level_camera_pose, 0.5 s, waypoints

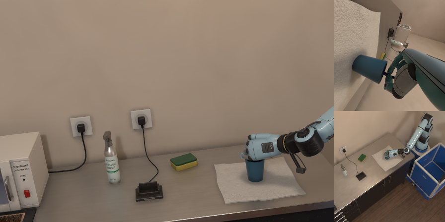R 230 811 1601, -18 38 90, -98 0 -20, 0, tips 21 42 127, 23 65 130, 8 54 75, -12 51 67, -26 50 61. Camera 921, -4 36 93, 99 10 0
R557703650482538590402500480000t500500500i500500500m500500500r500500500l500500500

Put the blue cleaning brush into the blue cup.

R557705650482539590402500480000t501507497i501493496l501500500
